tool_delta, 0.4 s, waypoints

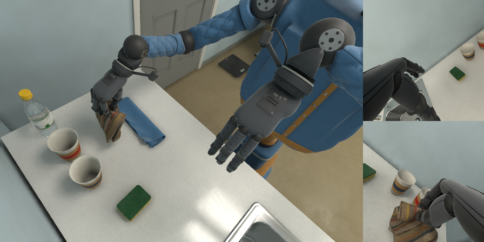R -158 589 425, -12 99 -12, -67 -17 -72, 4, tips 15 35 124, 24 55 126, 6 57 125, -13 48 121. L 163 370 227, 0 100 0, 71 0 70, 96, tips 17 13 122, 29 -106 123, 6 -107 125, -18 -107 121. Camera 758, 11 82 57, 99 -13 0

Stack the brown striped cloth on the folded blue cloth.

R512389563500500500496t505533485i498479490m500489495r500500499 L500500500500500500500
